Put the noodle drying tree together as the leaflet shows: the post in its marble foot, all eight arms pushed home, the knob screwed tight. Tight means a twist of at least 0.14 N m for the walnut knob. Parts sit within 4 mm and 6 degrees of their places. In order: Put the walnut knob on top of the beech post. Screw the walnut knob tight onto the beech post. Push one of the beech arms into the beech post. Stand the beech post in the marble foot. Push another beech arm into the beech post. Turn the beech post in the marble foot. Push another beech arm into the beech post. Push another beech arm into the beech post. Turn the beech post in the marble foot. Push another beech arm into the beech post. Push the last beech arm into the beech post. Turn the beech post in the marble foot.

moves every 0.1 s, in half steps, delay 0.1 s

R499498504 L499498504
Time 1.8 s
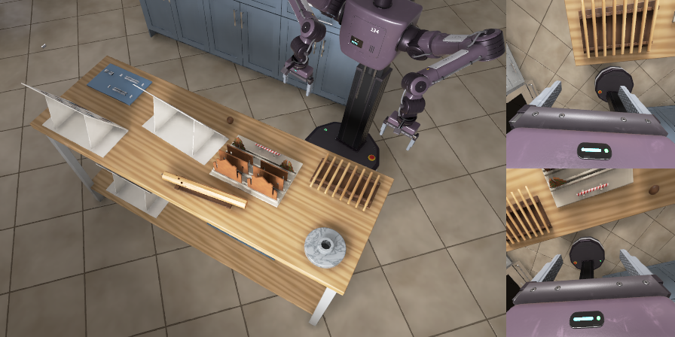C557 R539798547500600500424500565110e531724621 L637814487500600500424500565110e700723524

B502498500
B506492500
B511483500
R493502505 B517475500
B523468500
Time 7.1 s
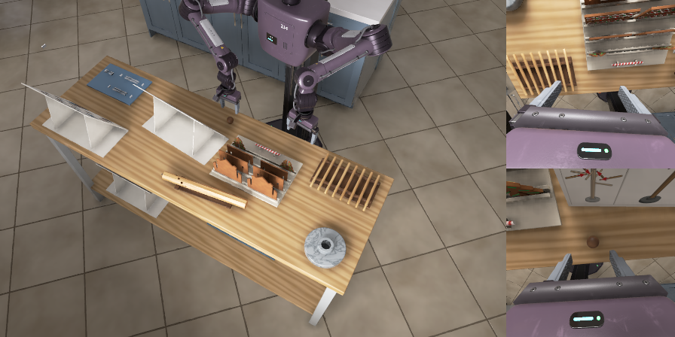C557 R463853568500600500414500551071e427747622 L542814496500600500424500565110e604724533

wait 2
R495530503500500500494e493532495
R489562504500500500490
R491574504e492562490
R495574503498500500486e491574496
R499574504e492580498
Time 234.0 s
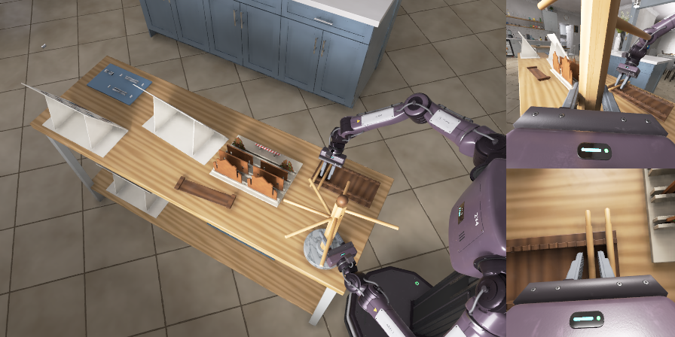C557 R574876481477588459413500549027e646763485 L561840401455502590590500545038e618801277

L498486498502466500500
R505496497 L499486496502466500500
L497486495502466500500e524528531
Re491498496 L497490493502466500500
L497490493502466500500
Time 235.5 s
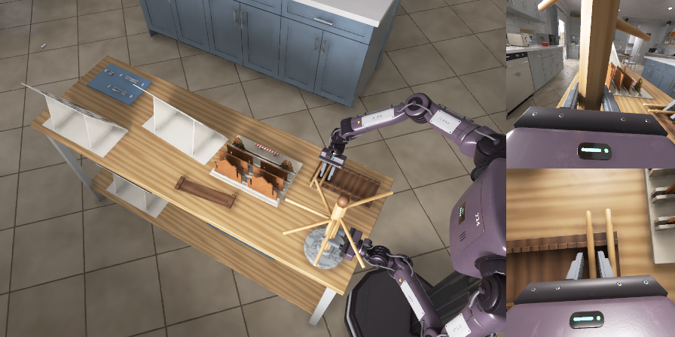C557 R574875481477588459413500549027e645763485 L559840398412500547547499588038e637816297

hold
hold
hold
hold
hold
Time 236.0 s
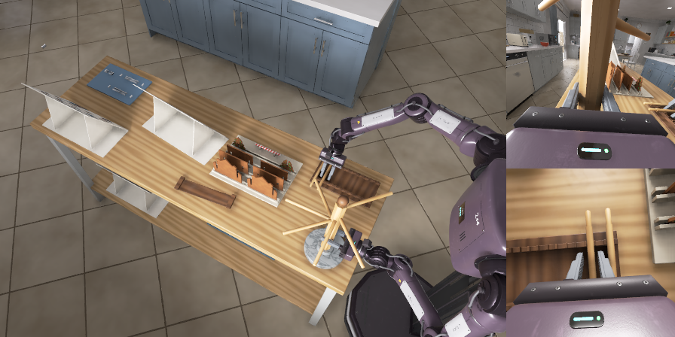C557 R574875481477588459413500549027e646763485 L559840398412501547547499588038e637816297

L501498496
R503496496
L501498494
R500496498
R500496498
hold
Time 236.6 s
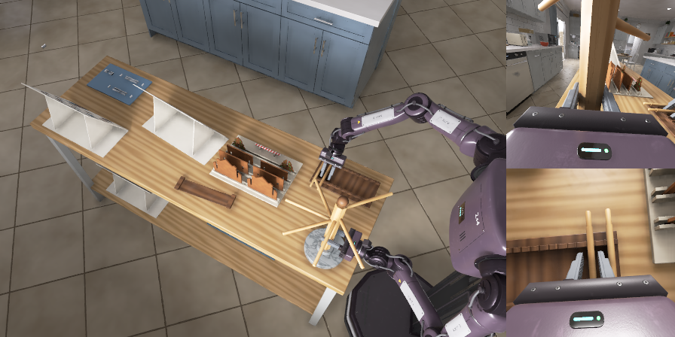C557 R574875481477588459413500549027e645763485 L559840398412501547547499588038e637816296

R501496496500500500493
R499492496
R497492495500500500473
hold
hold
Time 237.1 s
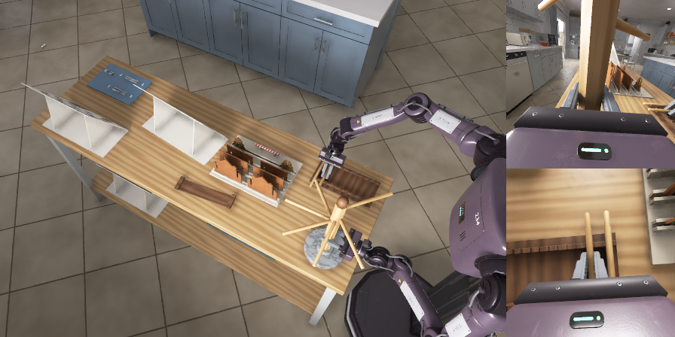C557 R573875481477588459413500549011e645762485 L559840398412501547547498588038e637816296

hold
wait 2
R500480498 L501500496498500502520
R501460496
R501442494
R504434493
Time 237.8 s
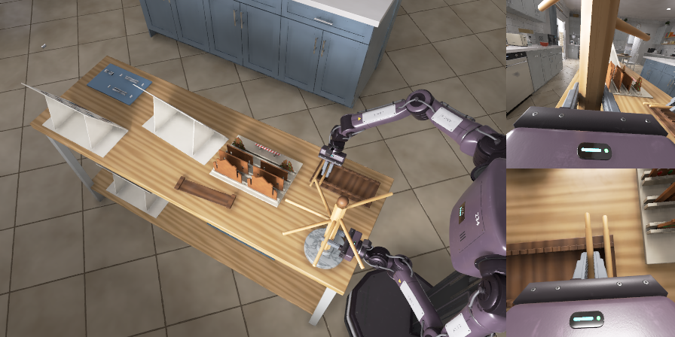C557 R573867481477588459413500550011e648758487 L559840398412500547547499588040e637816296

R502430488500500500500
R504432480
R507434475
R507432473e518466510
R505430474 L504498501500508500500
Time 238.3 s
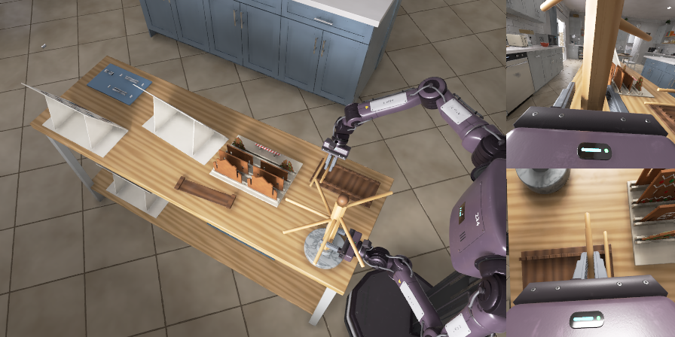C557 R574849476476588460413500550011e656748492 L559840398412500547547500588058e637815297

R505432474 L504498501500516500500
R507434475 L504498501500524500500
R507432475500498500500 L505496503500530500500e460480453
R505432474 L505498503500534500500
R505430473e512476502 L505500503500534500500
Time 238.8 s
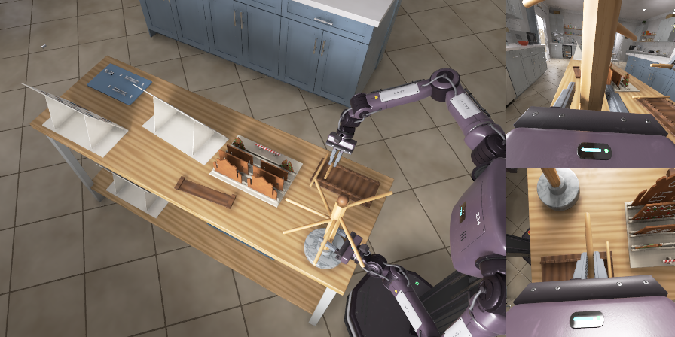C557 R575830470476588460413499549011e663742494 L560840399425501566566500575058e629810286

R505432473 L507498504500534500500
R505434473 L510500502500534500500
R509438467 L508498502500534500500
R513440458 L506498501500536500500
R514446452500498500500 L506498501500536500500
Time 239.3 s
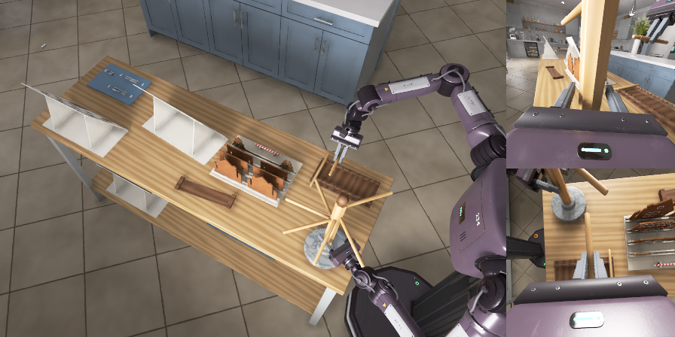C557 R577812461477588459413499549011e667737494 L561840400451501587587500549058e619802278

R510450451 L506500501500534502500
R507452453 L508498502502534502500
R507454454 L508498500500534500500
R507452453e493482496 L508498500500534500500
R510452449 L510498500500534500500
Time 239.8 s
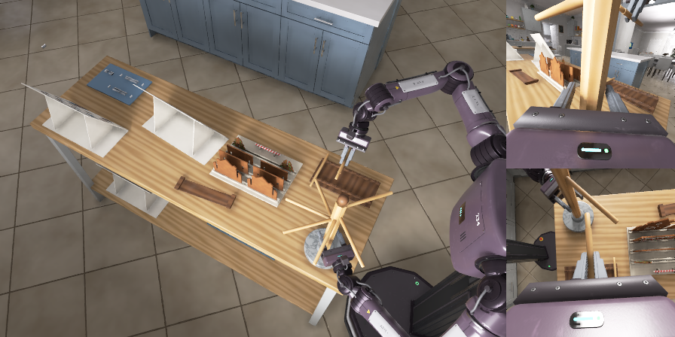C557 R578799449477588459413499549011e668734494 L563840401481500598598500519058e610796277

R513450445500498500500 L510498500500534500500
R515448446 L509498498500534500500
R514448448 L509498498500534500500
R512450447 L506498499500534502500
R507456444 L506498499500534502500
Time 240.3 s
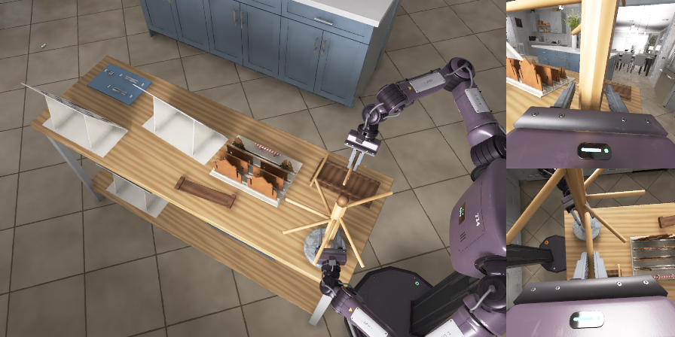C557 R581785434477588459412499548011e666729493 L565840401514500599599500486058e600791283

R499464443e470474488 L509496498500534500500
R491476443 L509496496500534500500
R486488448 L507498495500532502500
R486496458 L507498497500526502500
R487498471 L506498499500520500500
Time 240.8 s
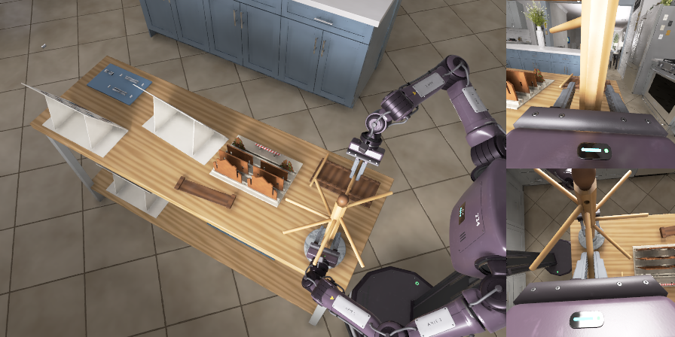C557 R578780420477589459412499548011e657724490 L566840401543500590590501457058e590785296

R495498485
R503498495500498502500
hold
hold
hold
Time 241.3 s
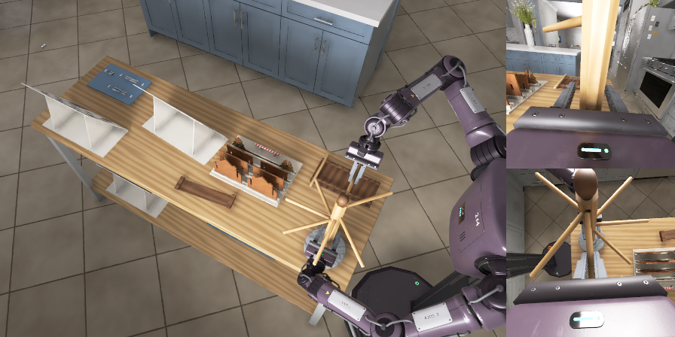C557 R578780419477588459412499547011e656724489 L567840401547500588588501453058e589785298

R500500498
R500502498
R500502498 L502496500
R502500498
hold
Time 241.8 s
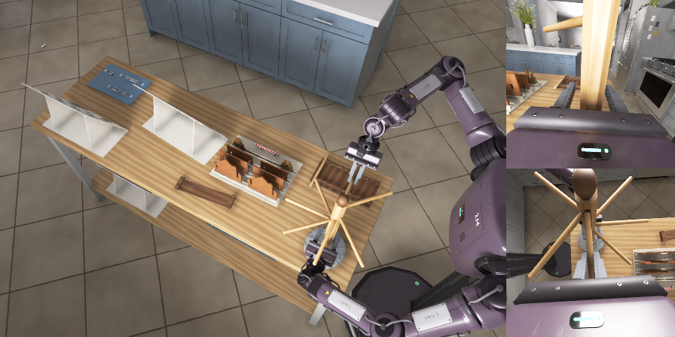C557 R577781419477588459412499547011e655724489 L566840401547500588588501453058e589785298

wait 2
R500498498 L504500499500500500490
R498498500 L506500501500500500460
L506500501500500500460
L504498499500500500460
L504498499
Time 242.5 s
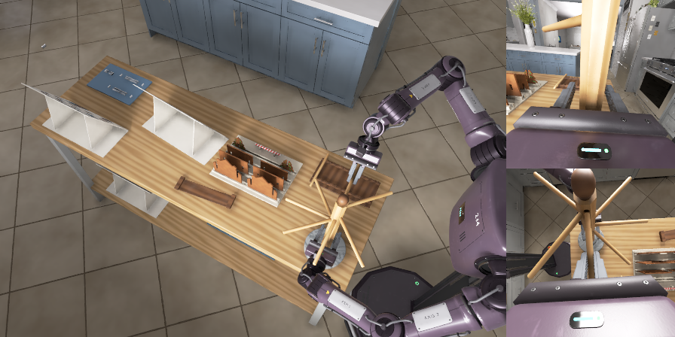C557 R577781419477588459412499547011e655724489 L567840401547500588588501453057e589785298

L502498498500500500460
L502498498500500502462
hold
hold
hold
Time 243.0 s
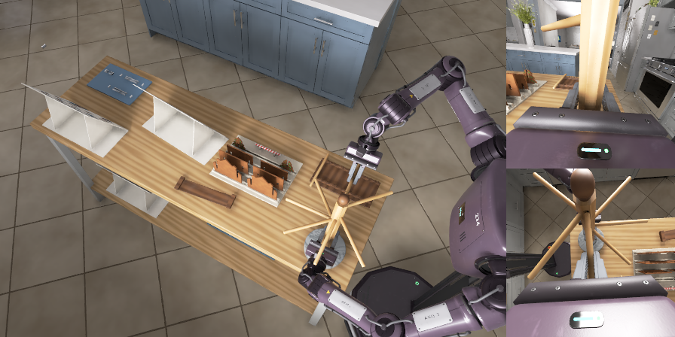C557 R577781419477588459412499547011e655724489 L567840401547500588588501453038e589785298

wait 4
R504496499 L500498498
hold
hold
hold
R501500496
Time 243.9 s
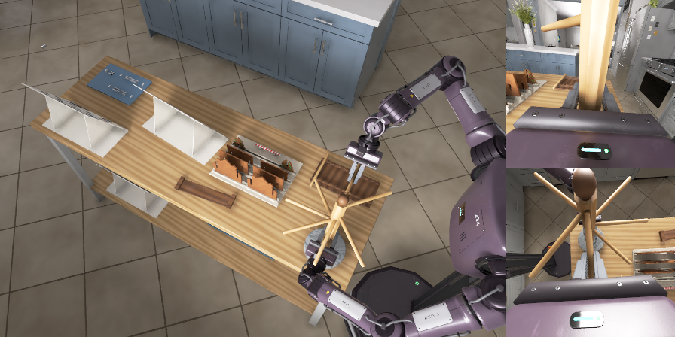C557 R577780419477588459412499547011e655724489 L567840401547500588588500453038e589785298

R499500494
R498500489
R496500487
R496498487
R496498487
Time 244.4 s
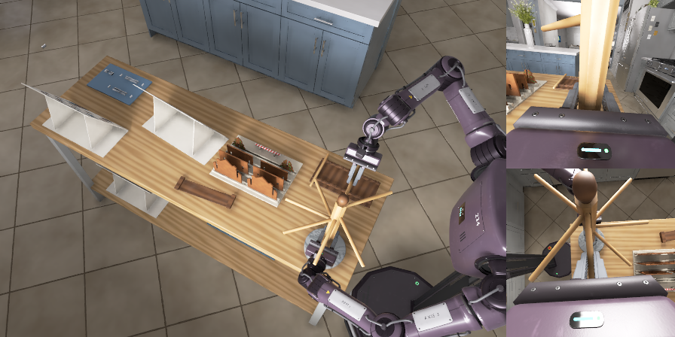C557 R576781417477588459412499547011e653724488 L567840401547500588588500453038e589785298

L502498500500500502500
R501498496
hold
hold
R498496489
R494494480
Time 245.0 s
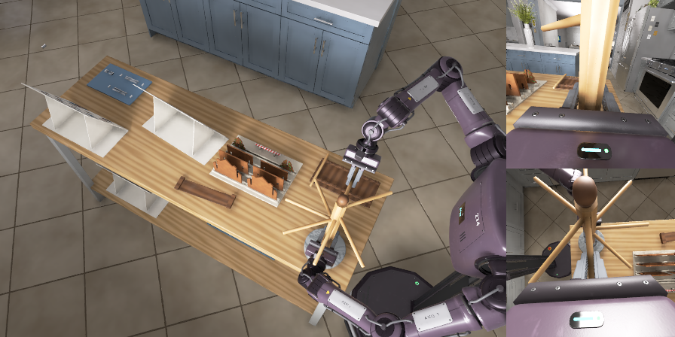C557 R575781416477588459412499547011e652724487 L567840401547500588588500453038e589785298

R492494478
R494496480
R495498485
R496498489
R498498491
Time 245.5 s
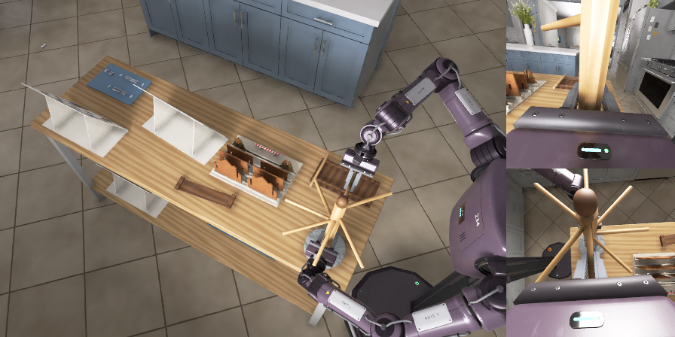C557 R573780411477588459412499547011e648723485 L567840401547500588588500453038e589785298

R499498494
hold
hold
R504498503
R507498507500500500516e506496501
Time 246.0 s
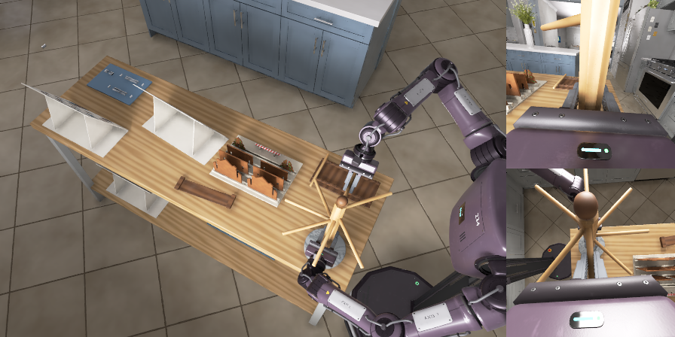C557 R572780410477588459412499547011e647723485 L567840401547500588588500453038e589785299

R507498505
hold
hold
hold
hold
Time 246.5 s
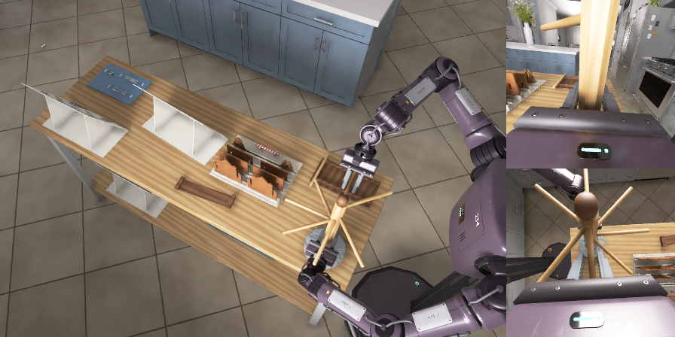C557 R573780411477588459412499547027e648722485 L567840401547501588588500453038e589785298

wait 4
R502500500
hold
hold
R504498501
hold
R502494500
R503474505
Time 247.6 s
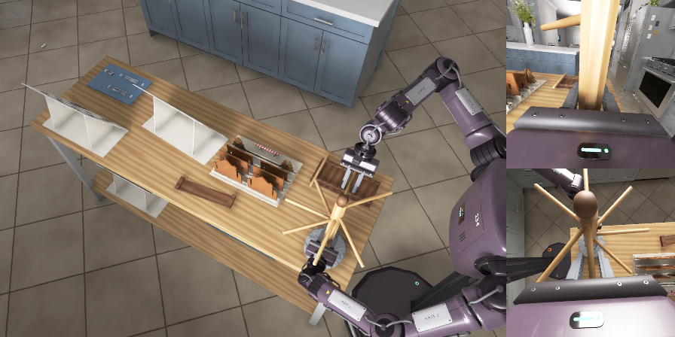C557 R573780412477588459412499547027e649722485 L567840401547501588588500453038e589785298

R509456514
R525456538
R537464562
R545482582 L502498500
R549500591498502500500e568520526
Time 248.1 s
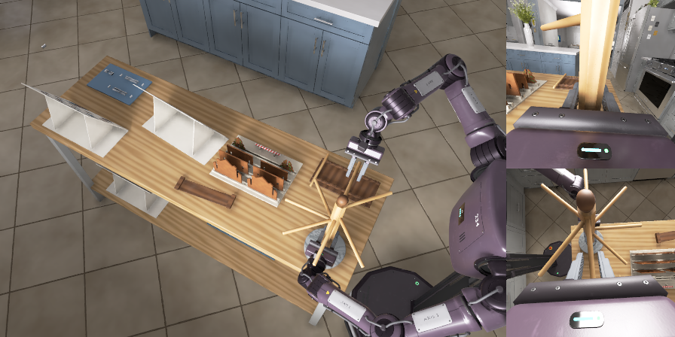C557 R578770422477588459412499547027e660723490 L567840401547501588588500453038e589785298

R549506591
R548506589e564518515
R548506585
R545510582
R521536569
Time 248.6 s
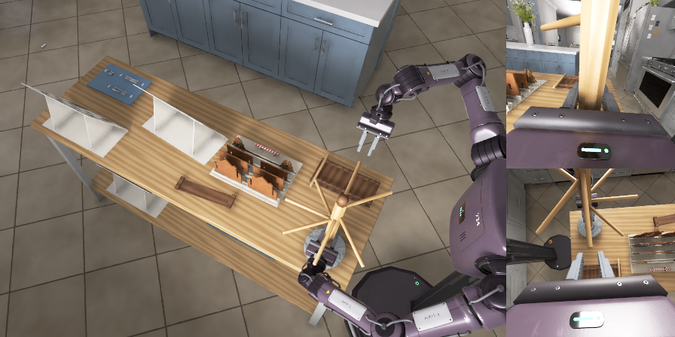C557 R591772448476588458412499548027e680730495 L567840401547501588588500453038e589785298

R495566556
R480582547502502498500 L500498500502496500500
R474584540 L500498500502490500500
R473584535 L500496498502484500500
R474586538e474504499 L498494500502478500500
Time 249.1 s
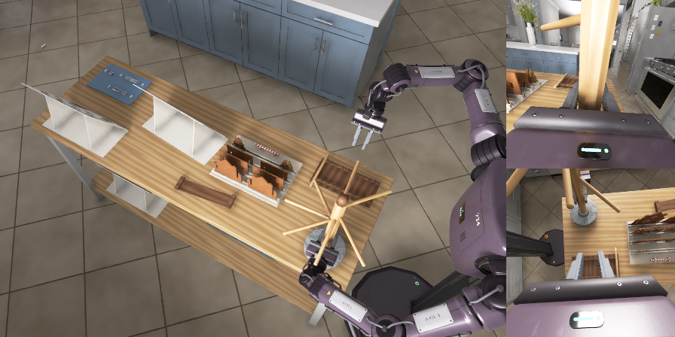C557 R588792463477588459413500549027e679735495 L567840401543501590590500457038e591786295

R473588542 L498494502502472500500
R473586542 L496492499502468500500
R476588538500502500500 L495492497502464500500e537518458
R478590536 L495492497502464500500
R481590535 L496490497502466502500
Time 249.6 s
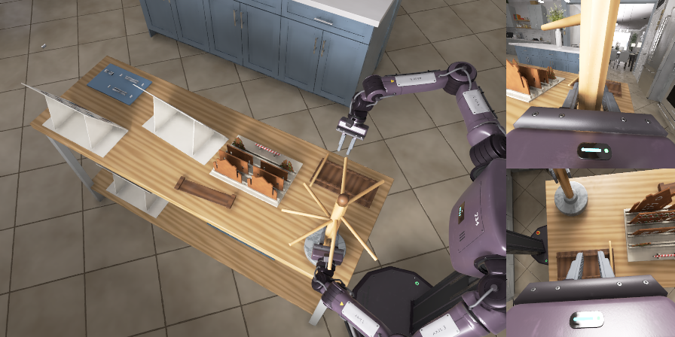C557 R581817475477588458413501549027e669738495 L566840402516501599599500484038e600791283

R481590535 L496490499504466503500
R476588538 L494488499504466503500
R471586541 L494488499504466503500
R473586542502502502500 L496486499504466503500
R476586538 L496486497502466502500
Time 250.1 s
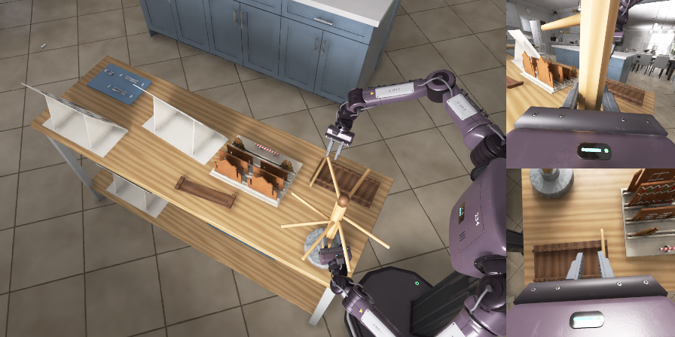C557 R574843486477588458413501549027e654747491 L564840402483502599599500517038e611796276

R478588528 L496486497502466502500
R477586512 L495486497502466502500
R476580487 L495486495504466503500
R478572469 L495486495504466503500
R484556466e465546460 L495486493502466502500
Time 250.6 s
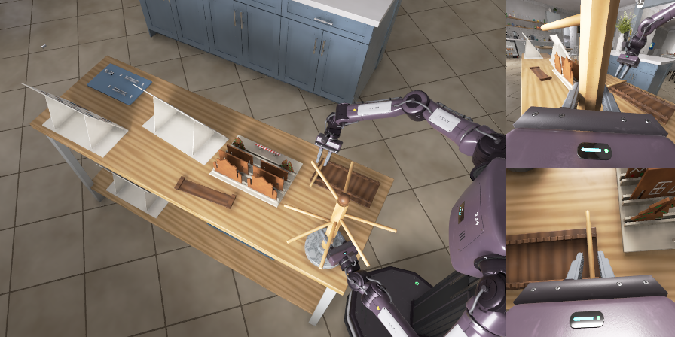C557 R567867491477588459413500549027e639763480 L562840401453502588588500547038e621803277

R492538470 L497486495502466502500
R498518481 L497486495502466502500e524530533
L497488495502464502500
L495490495502464502500
L497490495502466502500
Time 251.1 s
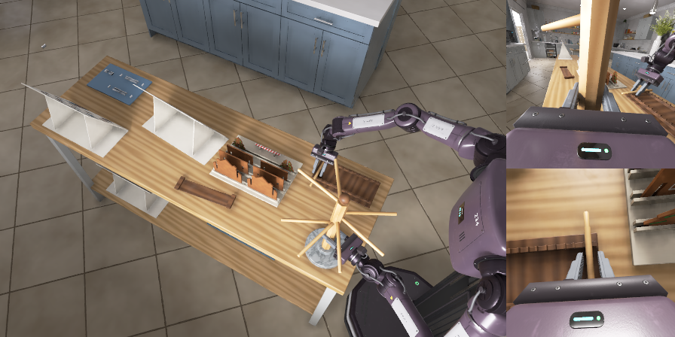C557 R565875486476588459413500550027e637767478 L561839400427501568568500573038e630811286

L497492493500466502500
L498492491500468502500
L498492491500474502500
L499492494500482502500
L503496496500494502500
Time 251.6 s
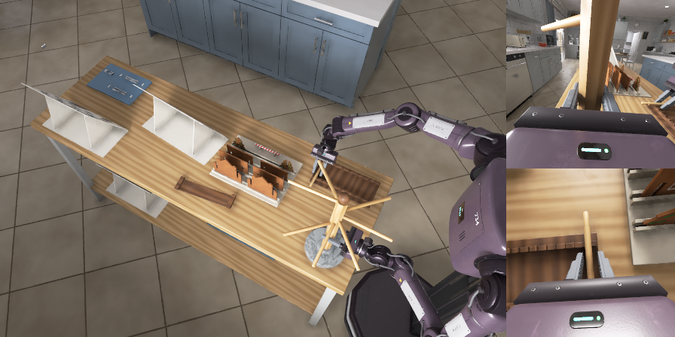C557 R565875486476588459413500550027e637767478 L560838399411501545545501589038e638817299

L503500496500506502500
L503506496
L503514496
L503512496
hold
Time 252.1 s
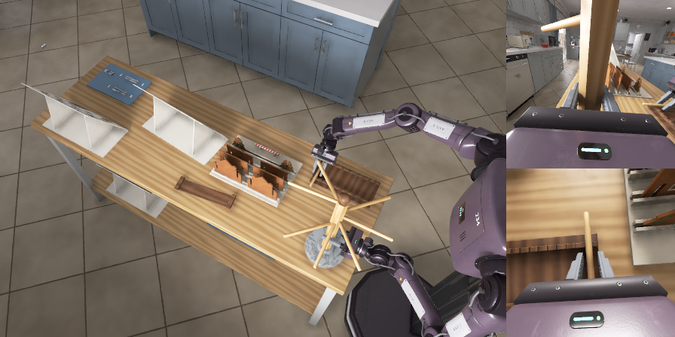C557 R565875486476588459413500550027e637767477 L560840399412500547547500588038e638816298

hold
hold
hold
hold
R503494496
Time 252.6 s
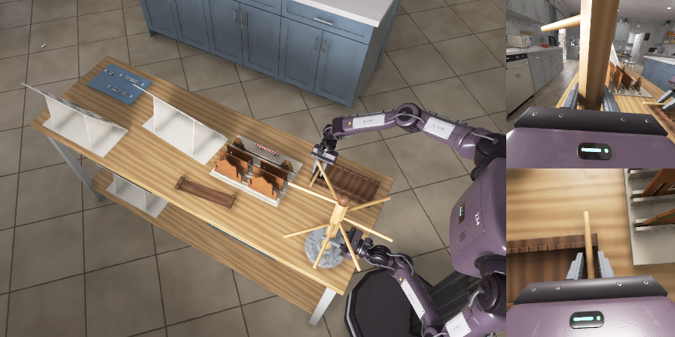C557 R565875486476588459413500550027e637767477 L560840399412500547547500588038e638816298

R503494495
hold
R503496496
hold
R502496498500500500493
R505496497
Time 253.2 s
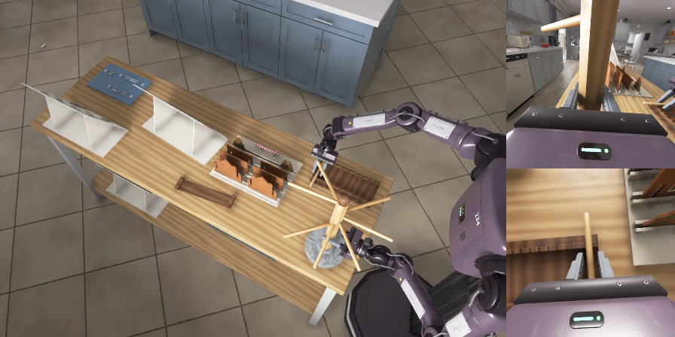C557 R565875486476588459413500550027e637767478 L560840399412500547547500588038e638816298

hold
R505496497500500500474
hold
hold
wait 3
R503472495
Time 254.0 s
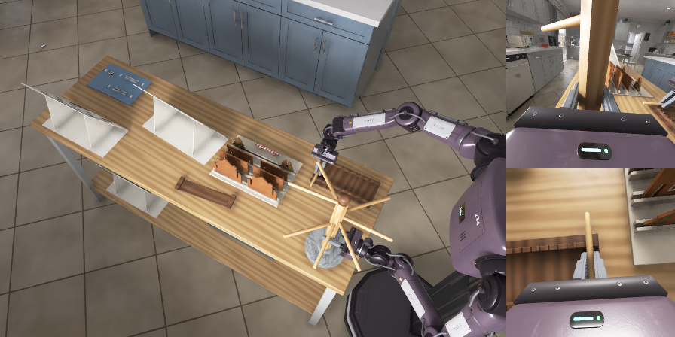C557 R566875486476588459413500550011e637767478 L560840399412500547547500588038e638816298

R504446493
R508426489
R512414480
R514406472
R515404466e536442525
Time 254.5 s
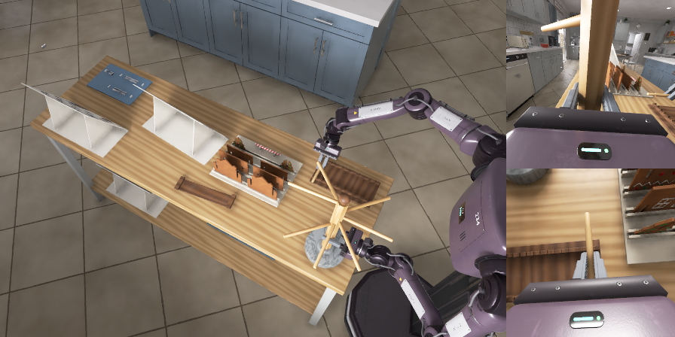C557 R567857483476588459413499550011e647752488 L560840399412500547547501588038e638816298

R514406460 Le490498500
R513410458500498498500
R511412457
R509408455
R514412448e523466507
